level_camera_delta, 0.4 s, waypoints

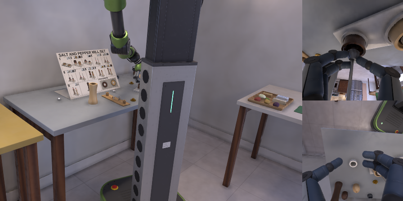R 238 455 1940, 0 100 0, -52 0 -85, 42, tips 0 -30 129, 12 29 130, -12 29 130. L -12 540 1810, 22 90 -37, 78 7 63, 11, tips 0 16 130, 12 -18 132, -12 -6 127. Base. Camera 605, 3 35 94, 100 -9 0

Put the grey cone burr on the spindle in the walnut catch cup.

R500500500500500500501t500500500i500500500m500499500 L500500500500500500505t500503500i500497500m500497500 B500500500
